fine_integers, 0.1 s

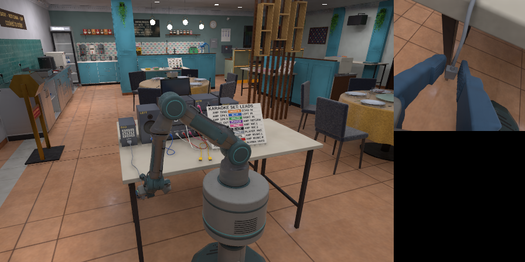R 145 474 714, 68 25 -69, 30 -95 -4, 26. Base. Camera -1000 402 1511, 92 -18 -36, -20 -98 -1
14490,47376,71380,-27250,-3934,-11480,2556,0,0,0

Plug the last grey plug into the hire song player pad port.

14501,47380,71380,-27237,-3928,-11482,2158,3,0,0
